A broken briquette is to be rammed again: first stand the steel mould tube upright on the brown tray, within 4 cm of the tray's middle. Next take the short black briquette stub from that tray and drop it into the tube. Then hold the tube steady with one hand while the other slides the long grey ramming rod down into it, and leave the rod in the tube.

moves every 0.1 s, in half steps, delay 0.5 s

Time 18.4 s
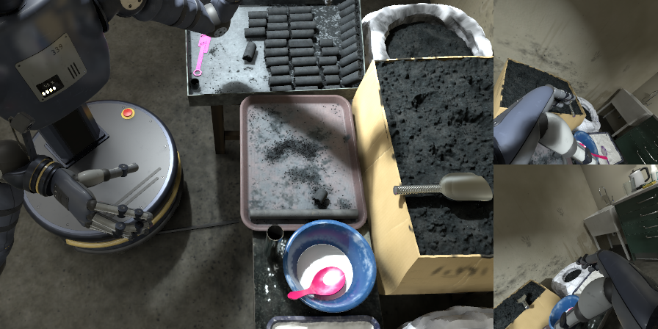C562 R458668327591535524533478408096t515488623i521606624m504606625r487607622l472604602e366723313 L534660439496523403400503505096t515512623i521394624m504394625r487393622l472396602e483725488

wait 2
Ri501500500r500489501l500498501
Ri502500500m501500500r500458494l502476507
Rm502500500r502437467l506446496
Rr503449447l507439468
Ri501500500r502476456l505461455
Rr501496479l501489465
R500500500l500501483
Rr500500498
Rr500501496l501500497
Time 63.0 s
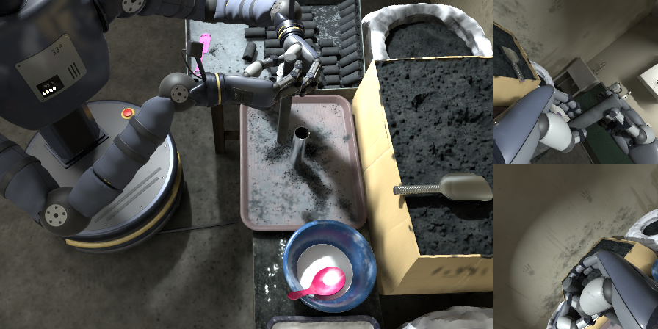C562 R525663394567512573574497432019t515531623i523564625m506565625r490540561l479539555e419693329 L527680394450500413413500550018t515470624i524437625m507437625r490457556l478458551e480721497

Rm499489496r499501499l500501499 Lt500503500i500496500m500496500
Lt500509500i500491500m500491500r500502504l501502503
Lt500507500r500501504l501503504
Ri499488496r500501499l500501499 Lr500502507l500502504
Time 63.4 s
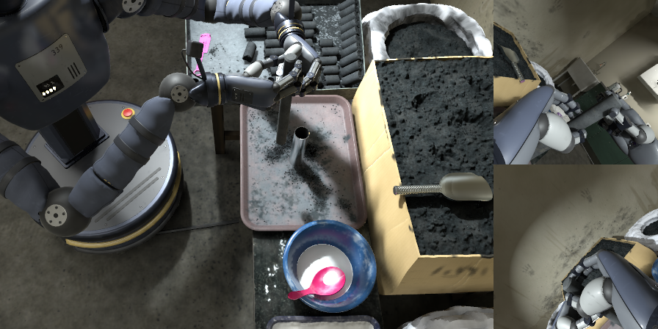C562 R525663394567512573574497432019t515530624i523564625m506565625r491540559l479540553e419693329 L527680394450500413413500550020t515472624i524437625m507436625r490457556l478458551e480721497

hold
L501500504t501503500i500496500m500497500r500500504l501502503
Rr500502499 L511500522t501510500i500490500m500490500r500500502l501501503
L522506540502498499500t500504500i500496500m500497500r500500502
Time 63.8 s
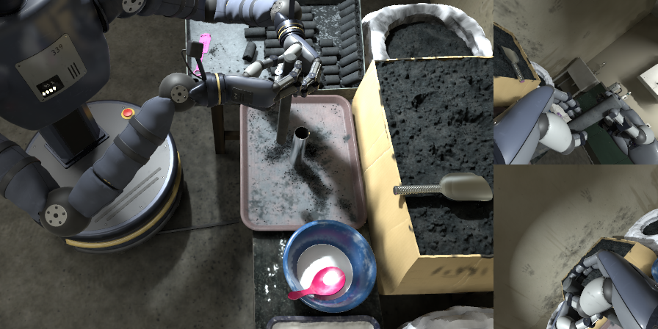C562 R525663394567512573574497433019t515530623i523564625m506565625r490541557l478541552e419693329 L527680394450500413413500550030t514476624i524431625m507431625r490457556l478458551e480721497

L529532549506492498500t500509500i500491500m500491500
L528562547510486496500t500507500r500500502l500500501
L523582538513482497500i500494500l500500501
L518592530516478497500l500500501
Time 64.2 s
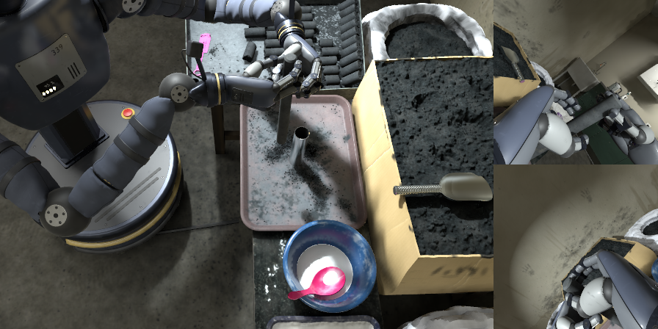C562 R525663394567512573574497432019t515530623i523564625m506565625r490542556l478542551e419693329 L527680394450500413413500550041t515481624i524425625m507425625r490459563l478461556e480721497

L515596524517478495500
L515596524517478493500
L515596524519478494500
L513598523517476495500e455510513
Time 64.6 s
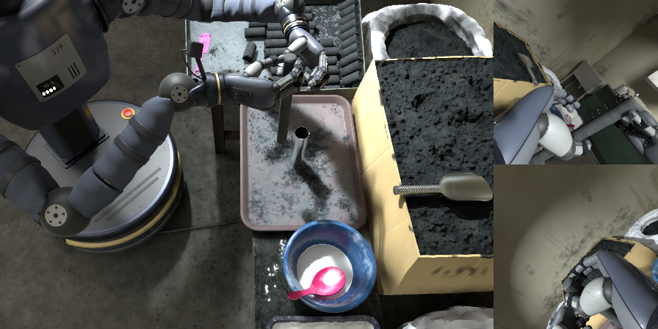C562 R525663394567512573574497433019t515530623i523564625m506565625r490543556l478542551e419693329 L532687404455504411411499545060t515491624i524415625m507415626r490459565l479461558e475724499

L514596522517476495500
L514594522516478494500
L512578519514482495500
L508560515511486498500
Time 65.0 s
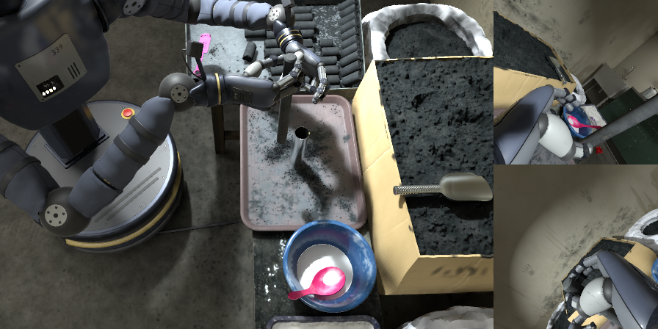C562 R525663394567512573574497433019t515530623i523564625m506565625r490543556l478542551e419693329 L537708409470516406405498530065t515494624i524413625m507413626r490459566l479461559e464728502

L504532507506492498500
hold
hold
L500498500
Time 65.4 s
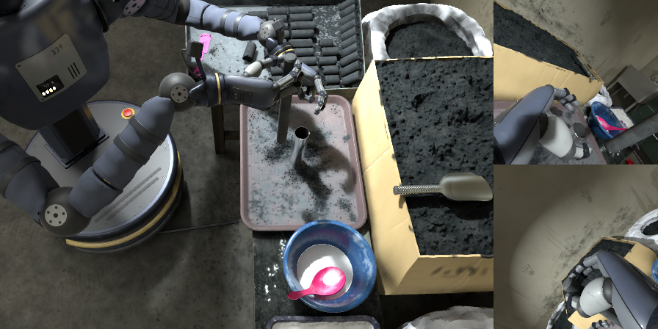C562 R525663394567512573574497433019t515530623i523564625m506565625r490543556l478542551e419693329 L541729414487529405401499513065t515494624i524413625m507413626r490459566l479461559e455731504

hold
hold
R521502508502500499500e511486509 L500508482t500497500i500502500m499501500
R540504518503500500500e521470518 L498518462t500490500i499505500m499504499r500500498l500499499
